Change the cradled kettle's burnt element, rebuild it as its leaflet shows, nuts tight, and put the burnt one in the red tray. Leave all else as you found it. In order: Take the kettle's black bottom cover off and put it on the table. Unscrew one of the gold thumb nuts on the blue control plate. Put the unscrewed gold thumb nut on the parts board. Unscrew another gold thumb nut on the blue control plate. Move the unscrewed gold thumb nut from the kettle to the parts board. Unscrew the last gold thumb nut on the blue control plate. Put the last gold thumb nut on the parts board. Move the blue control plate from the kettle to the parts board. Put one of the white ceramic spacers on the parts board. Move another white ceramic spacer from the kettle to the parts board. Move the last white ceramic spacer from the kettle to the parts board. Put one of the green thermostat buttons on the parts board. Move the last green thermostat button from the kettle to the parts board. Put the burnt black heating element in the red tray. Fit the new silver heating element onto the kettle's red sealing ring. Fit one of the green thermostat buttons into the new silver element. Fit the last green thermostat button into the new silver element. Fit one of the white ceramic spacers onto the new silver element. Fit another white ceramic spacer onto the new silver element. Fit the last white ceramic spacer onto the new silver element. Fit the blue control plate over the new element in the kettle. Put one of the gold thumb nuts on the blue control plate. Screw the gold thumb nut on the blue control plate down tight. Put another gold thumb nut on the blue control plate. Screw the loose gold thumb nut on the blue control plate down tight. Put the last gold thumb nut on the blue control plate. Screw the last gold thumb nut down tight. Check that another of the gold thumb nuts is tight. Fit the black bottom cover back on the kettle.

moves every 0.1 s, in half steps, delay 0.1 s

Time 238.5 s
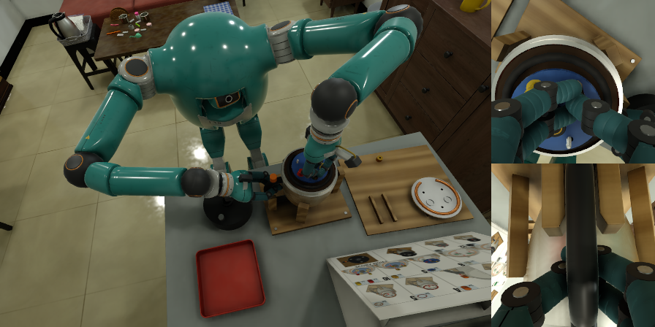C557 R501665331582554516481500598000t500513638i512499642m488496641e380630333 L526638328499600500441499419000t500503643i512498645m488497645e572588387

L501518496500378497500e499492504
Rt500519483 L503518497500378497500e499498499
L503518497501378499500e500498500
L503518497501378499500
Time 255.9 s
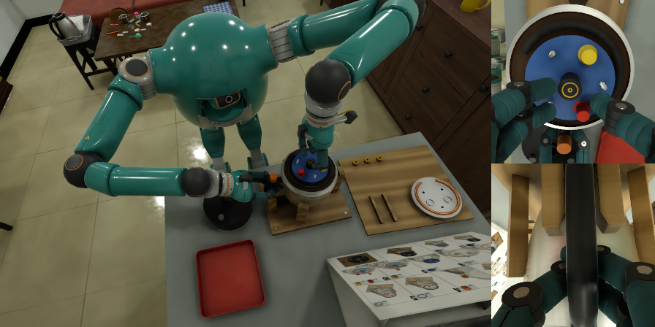C557 R501665331582554516481500598000t500513638i512499641m488496641e380630333 L524634336500600500525500403026t500522645i512479646m488479647e572582392

L500502500
L500512500500502500500
L500526500499504501500
Rt500518483 L499532501
L499530501
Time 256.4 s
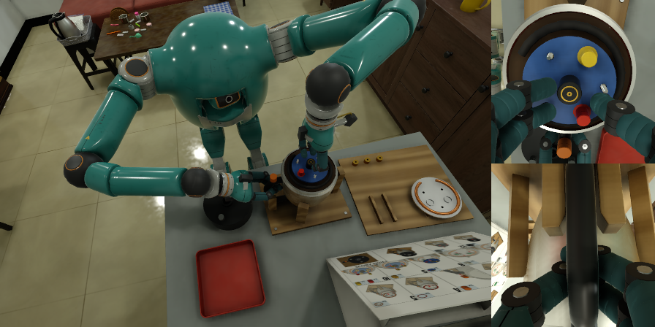C557 R502665331582554516481500598000t500513638i512499641m488496641e380630333 L524636336500600500524500403026t500522645i512479646m488479647e573583392

L499518499
Rt500518484 L499506499
Rt500518485
Lt500499501i500503500m500504500
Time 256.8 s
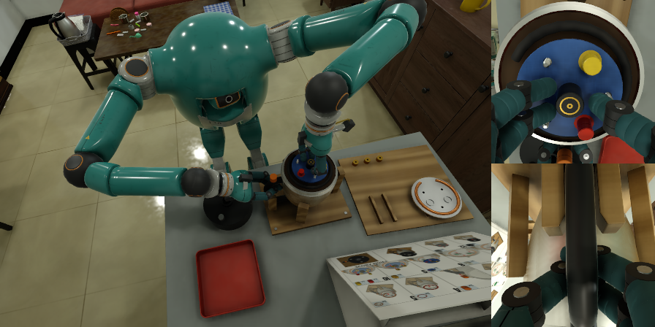C557 R501665331582554516481500598000t500513637i512499641m488496641e380630333 L524640336499600499523500403025t500521645i512479646m488479647e574584392

Lt500497501i500504500m500505500
Rt500518484 Lt500497501m500506500
Lt500495500i500504500m500506500
Lt500495500i500504500m500506500
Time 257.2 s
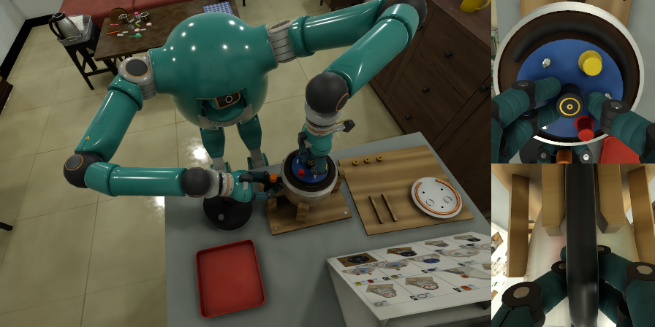C557 R502665331582554516481500598000t500513638i512499641m488496641e380630333 L524641336499600499523500403018t500518646i512482646m488483647e574584392

Lt500495500i500504501m500501500
Rt500518483 Lt500499499i500500501m500502499
L497498500t500494497i500504498m500507497
L497494500t500488495i500509496m500512496
Rt500518485 L499490499t500488495m500511496
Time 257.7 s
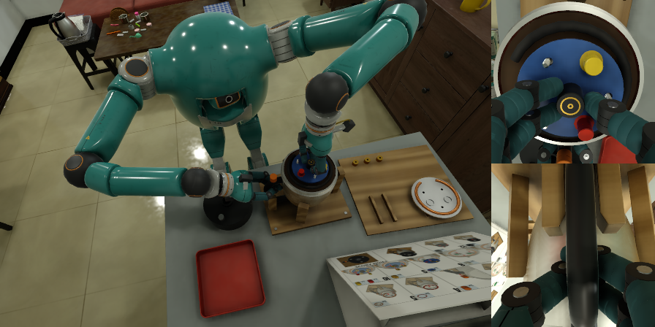C557 R501665331582554516481500598000t500513637i512499641m488496641e380630333 L524640336499600500523500403014t500516645i512485647m488485647e574584392

L499486499
L500482500
Rt500518484 L500480500
L499478499
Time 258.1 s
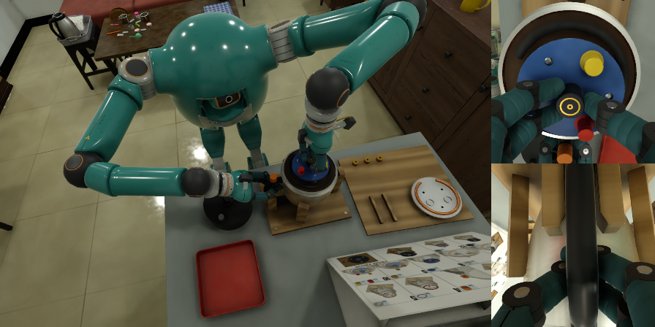C557 R501665331582554516481500598000t500513638i512499641m488496641e380630333 L524637336499600500523500403012t500515645i512485646m488486647e573583393

L499478499
L497486500
hold
hold
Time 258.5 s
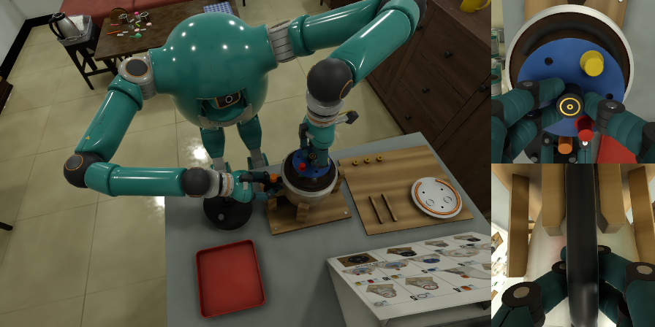C557 R502665331582554516481500598000t500513638i512499641m488496641e380630333 L524634336499600500523500403012t500515645i512485646m488486647e573582393

Rt500518483
L501500499e499494504
L524498493
L555496488500502500500
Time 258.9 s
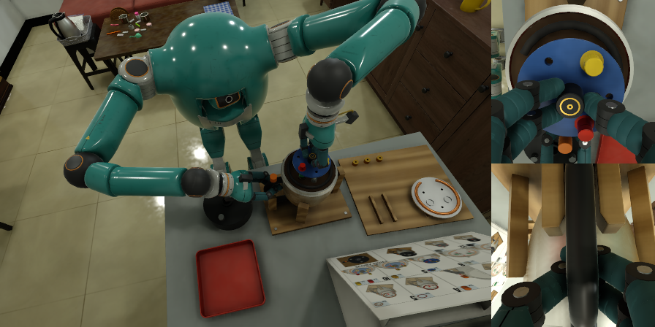C557 R501665331582554516481500598000t500513637i512499641m488496641e380630333 L526633335499600499523500403012t500515645i512485646m488486647e573582394

Rt500518485 L588498481500504500500
L612498474500504500500
L625498473501504499500
Rt500518484 L628500473500504497500t500488495i500509496e517512517
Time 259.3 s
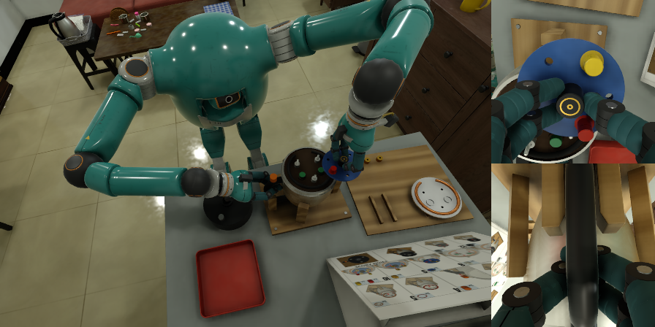C557 R502665331582554516481500598000t500513638i512499641m488496641e380630333 L550633331499600500521500402012t500515645i512485646m488486647e579587398

L625508473499504499500t500487495i500510496m500512496
L620518474499504499500t500485494i500511496m500513495
L599556478
Rt500518483 L572592482499504499500
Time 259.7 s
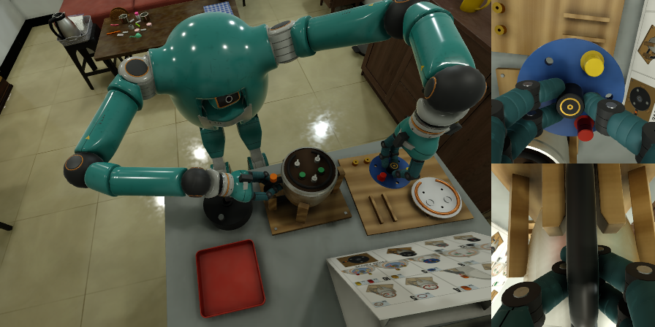C557 R502665331582554516481500598000t500513638i512499641m488496641e380630333 L575639326499600500518500402012t500515645i512485646m488486647e582591399

L541618491
L520628497499504499500e514536500
Rt500518485m500485491 L504628499e510534496
L499622499500500500500e506536489
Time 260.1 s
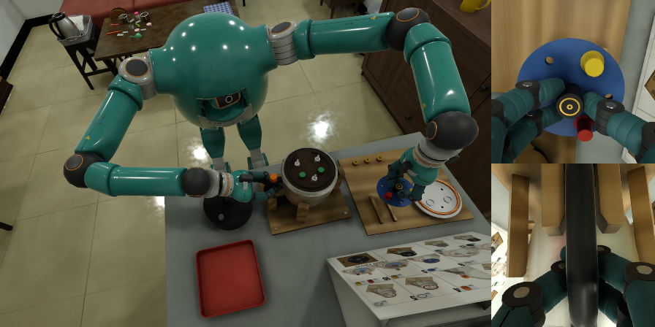C557 R501665331582554516481500598000t500513637i512499641m488496641e380630333 L582662324500600500515500401012t500515645i512485646m488486647e584598399

L497604500e504534490
Rt500518484 L499582501e502526490
L499548501
L497522500
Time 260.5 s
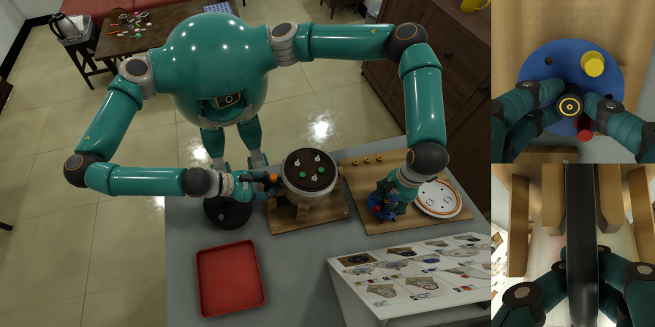C557 R502665331582554516481500598000t500514638i512499641m488496641e380630333 L582683324500600500516500401012t500515645i512485646m488486647e585605397

L499506499
L499504499i500512495
Rt500518483
Lt500488495i500510496m500511496
Lt500495499i500504499m500504499
Rt500518485 Lt500501500i500499500m500499500
Lt500502500i500498500m500498500
Lt500503500i500497500m500497500
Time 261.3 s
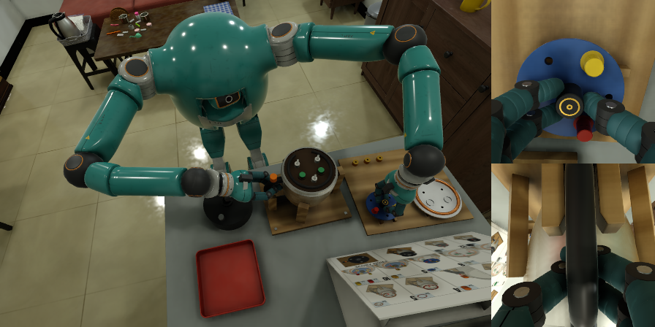C557 R501665331582554516481500598000t500514637i512499641m488496641e380630333 L581684324500600499516499401013t500515645i512484646m488485647e585606396

Rt500518484 Lt500504500i500496500m500496500
L500502500
Lt500503500i500499500m500496500
Lt500503500
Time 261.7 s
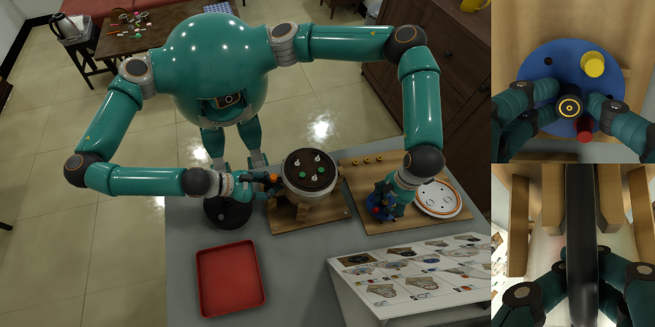C557 R502665331582554516481500598000t500514638i512499641m488496641e380630333 L581685324500600500516500401021t500519645i512480646m488482646e585606396

Lt500503500
Rt500518483 Li500501500
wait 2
Rt500518485 L499494501m500498501
L499484501
L499470499t500499500m500499500
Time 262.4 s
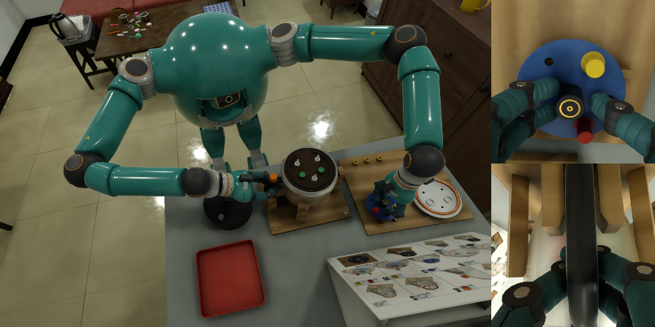C557 R502665331582554516481500598000t500514637i512499641m488496641e380630333 L581684324500600500516500401024t500521645i512481646m488480647e585605397

Rt500518484 L499460499t500497500i500503500m500505499
L499448499i500504500m500506499
L499436499t500496501
L500410497500498500500i500503500m500504500
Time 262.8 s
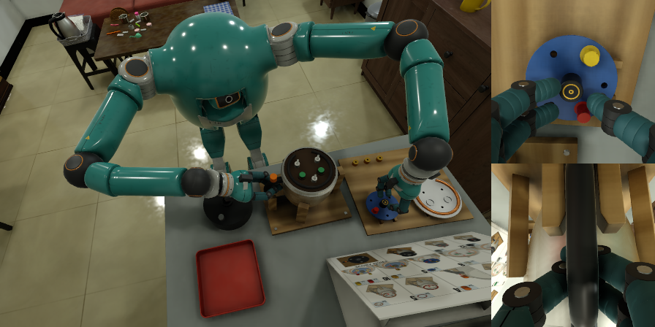C557 R502665331582554516481500598000t500514638i512499641m488496641e380630333 L581676324500600500516500401019t500519645i512483646m488482647e585603398

L499388499500492500500t500501500i500500501m500500501
Rt500518483 L489378503501478499500t500497499i500503500m500503500
L476378507501464499500t500499500i500499500m500501500e484454504
L453390515501458499500t500496499i500502499m500503499
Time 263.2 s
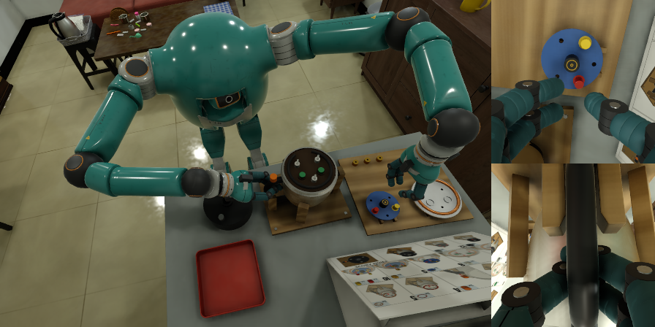C557 R502665331582554516481500598000t500514638i512499641m488496641e380630333 L580650325500600499527499404014t500517645i512486647m488486647e583594400

Rt500517485 L429408525501456499500t500497499i500502499
L405442534501458499500t500497499
L388472540501458499500t500500501i500501500
L381490541501456499500t500499500m500501500
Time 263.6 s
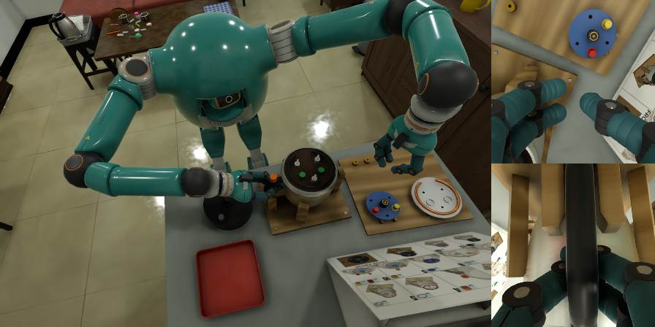C557 R501665331582554516481500598000t500514637i512499641m488496641e380630333 L563634331501600499556499417009t500513644i512487646m488488646e582587403

Rt500518484 L381498541501456501500t500501501i500499501m500499501e487476498
L386502541501456501500e483474494
L396506537501458501500e480478488
L423514528501462501500m500499500e485486487
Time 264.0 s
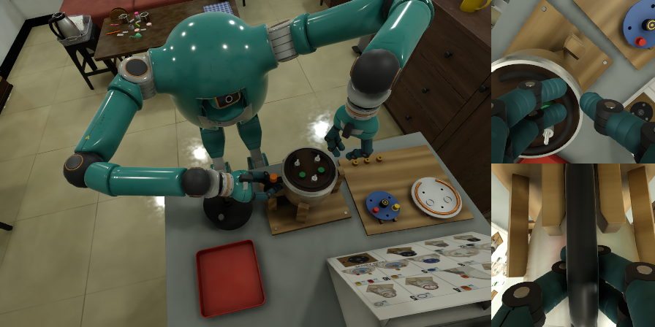C557 R502665331582554516481500598000t500514638i512499641m488496641e380630333 L541633339501600500577499437010t500514645i512486647m488487647e579583402

L452518517501468501500
Rt500518483 L477514508501482501500
L493506501
L499500499
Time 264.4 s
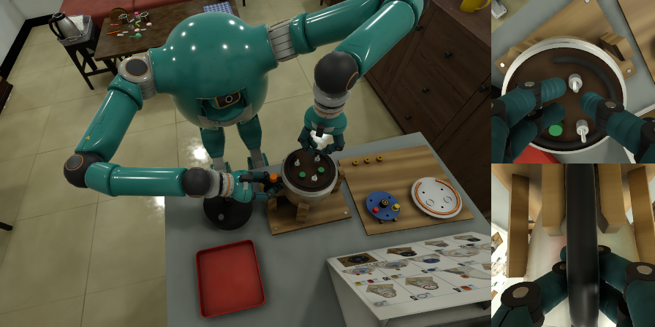C557 R502665331582554516481500598000t500514638i512499641m488496641e380630333 L529636343501600501590500456011t500514645i512486647m488486647e577581400

Rt500517485
L500502497
L504518496499500501500
L509536494
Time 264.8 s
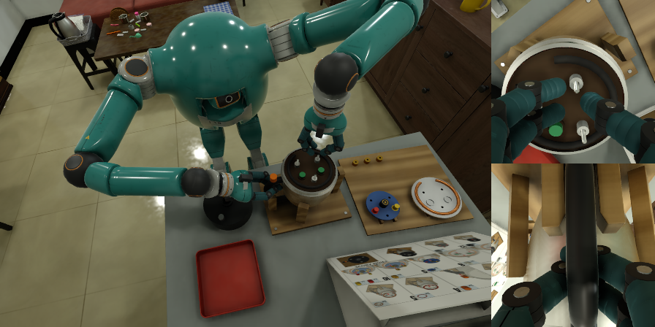C557 R501665331582554516481500598000t500513637i512499641m488496641e380630333 L530637343500600500590500456011t500514645i512486647m488486647e577582400

L507544496
L501542499
Rt500518484 L500528500
hold
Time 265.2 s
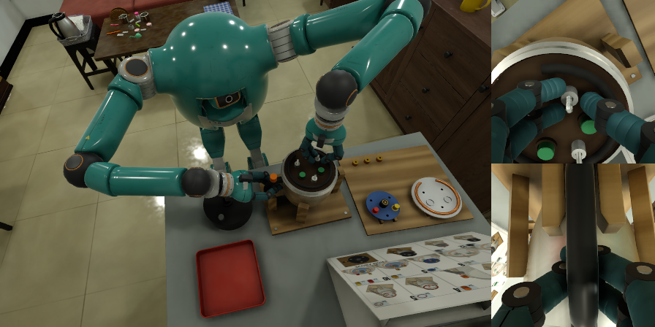C557 R502665331582554516481500598000t500514638i512499641m488496641e380630333 L531646342500600500590500456011t500514645i512486647m488486647e579584399

hold
Rt500518483 Lt500496500i500505500m500504500
Lt500495500m500505500
Lt500495500i500505500m500505500
Rt500517485 Li500501500m500505500
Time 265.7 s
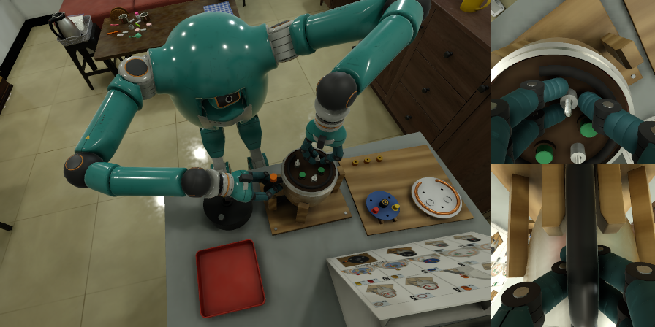C557 R502665331582554516481500598000t500514637i512499641m488496641e380630333 L531646342500600500590500456005t500511646i512489647m488489647e579585399

Lt500497499i500503499m500502499
Lt500497498i500503498
hold
L499498499m500502499
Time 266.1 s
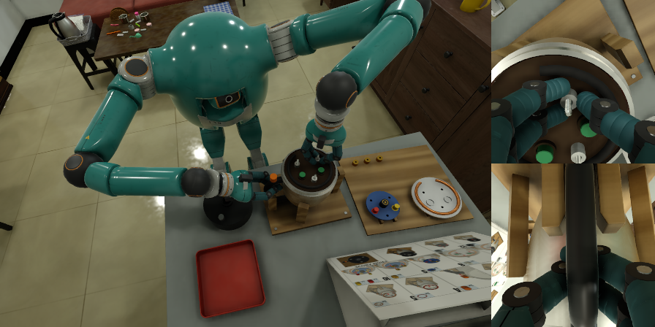C557 R502665331582554516481500598000t500514637i512499641m488496641e380630333 L531646342500600500590500456004t500511646i512490647m488490647e579585399

L499494499
Rt500518484 L497488500
L497484500
L499478499
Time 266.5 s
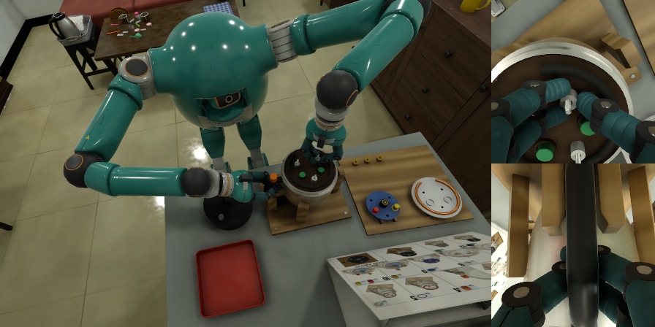C557 R502665331582554516481500598000t500514638i512499641m488496641e380630333 L531645342500600500590500456004t500511645i512490646m488490647e579584400

Rt500518483 L499474499
L499468499
L499466499
Rt500517485 L499478499
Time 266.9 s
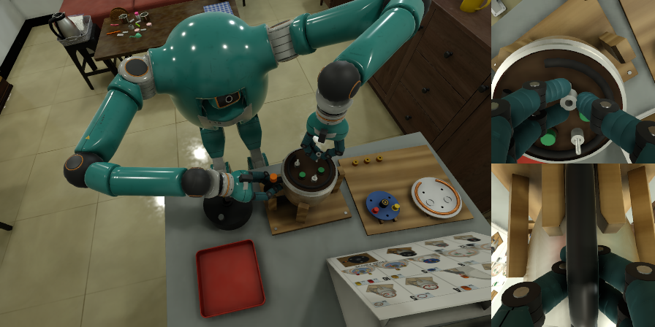C557 R502665331582554516481500598000t500514637i512499641m488496641e380630333 L531639342500600500590500456004t500511645i512490646m488490647e578583400

L497492500
hold
hold
L521490504500518500500e508498517
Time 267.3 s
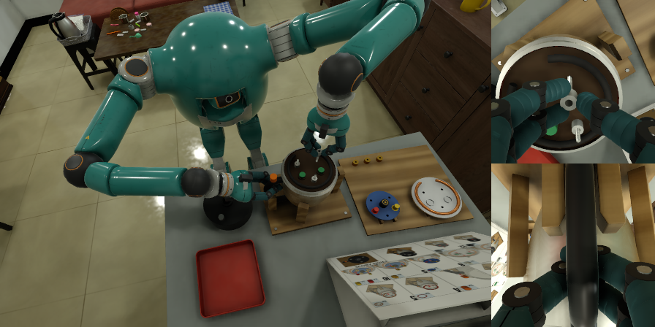C557 R502665331582554516481500598000t500514638i512499641m488496641e380630333 L531636342500600500590500456004t500511645i512490646m488490647e578582400

L547482510500536500500
L576484518500542500500
Rt500518484 L599492524500544500500
L610502527500544500500
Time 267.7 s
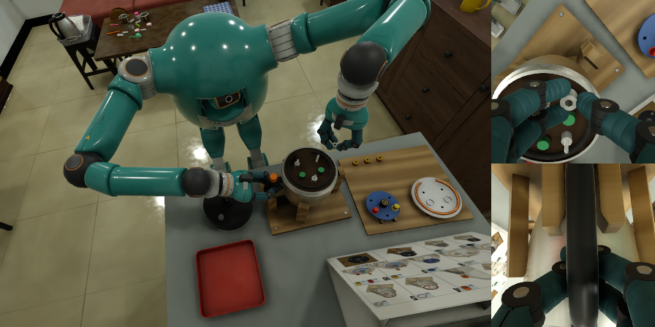C557 R502665331582554516481500598000t500514638i512499641m488496641e380630333 L543633345500600500576500435004t500511645i512490646m488490647e582584406

Rt500518483 L610514527500542500500
L599542524500542500500
L580572519500544500500
Rt500517485 L555598513501544499500
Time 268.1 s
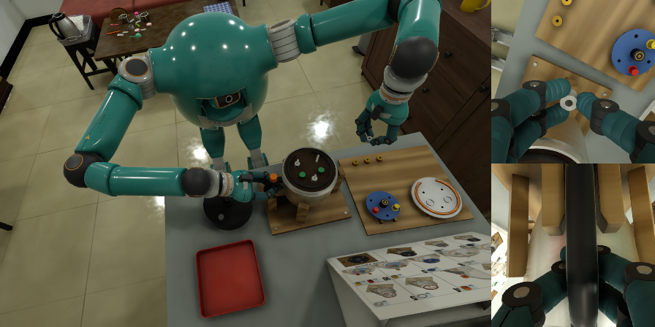C557 R502665331582554516481500598000t500514637i512499641m488496641e380630333 L566640351499600500551500414004t500511645i512490646m488490647e590592420

L532610507500542500500
L513616504500534500500
L503618503499522499500e503512497
Ri500482488 L499616501499510499500
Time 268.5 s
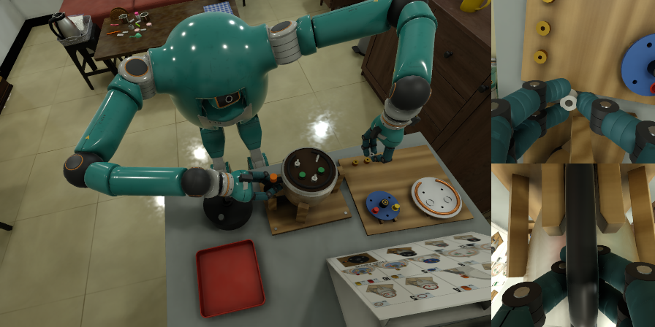C557 R502665331582554516481500598000t500514638i512499641m488496641e380630333 L573668353500600501524501403004t500511645i512490646m488490647e592599424

L499608499
L497590500i500502500m500503499
Ri500482489 L497568500
Rt500518484 L497540500
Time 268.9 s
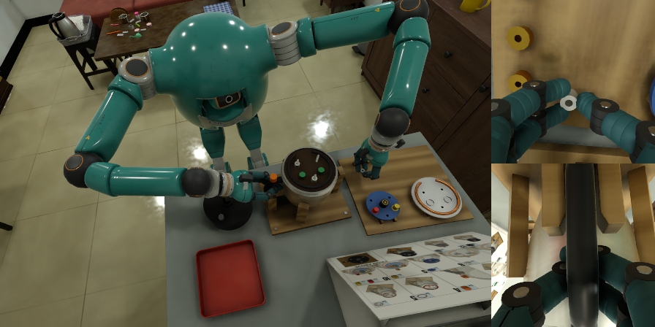C557 R502665331582554516481500598000t500514638i512498641m488496641e380630333 L573686352500600500523500403004t500511645i512490647m488490647e593601420

Ri500483489 L500518500
Rt500518483 L500506500
L500504500
Rt500517484
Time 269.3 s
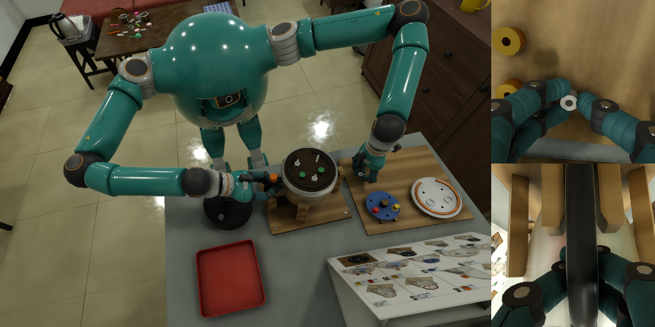C557 R502665331582554516481500598000t500514637i512498641m488495641e380630333 L573690352500600500523500403004t500511645i512490647m488490647e593603418

Rt500517485 Lt500498499i500501499m500502499
Lt500499500i500501500m500501500
Lt500501500i500499500m500499500
Lt500503500i500498500m500498500
Lt500504500i500496500m500496500
Lt500504500i500496500m500496500
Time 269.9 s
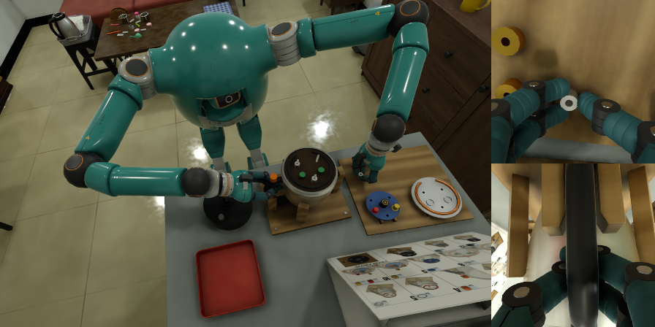C557 R502665331582554516481500598000t500514638i512498641m488495641e380630333 L573690352500600500523500403006t500512645i512489646m488489646e593603418

Li500496500m500496500
Rt500518484 Lt500504501i500496501m500496501
hold
Rt500518483i500483490 Li500497501m500497501
Lt500503501
Rt500517485
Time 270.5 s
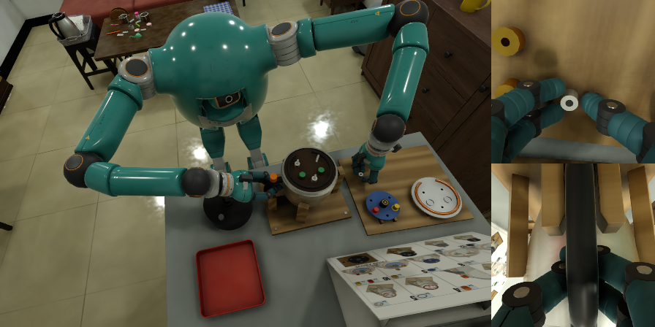C557 R502665331582554516481500598000t500514637i512498641m488495641e380630333 L573690352500600500523500403014t500516645i512485646m488485646e593603418

hold
Li500498501
Ri500483489 L499498501
L499496504
L497490503
L499484501t500499500i500501500m500501500
Rt500517484 L499478499
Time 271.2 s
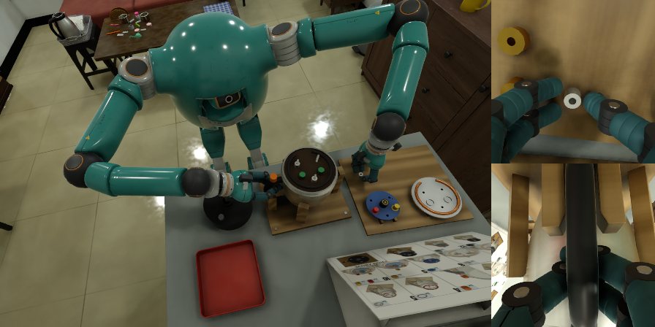C557 R502665331582554516481500598000t500514638i512498641m488495641e380630333 L573688353500600500523500403016t500517646i512484647m488483647e593602420

L499472499i500502499
L499458499t500496499i500504499m500503499
Ri500483490 L499442499t500499500i500501500m500501500
L499416499t500497499i500503499m500503499
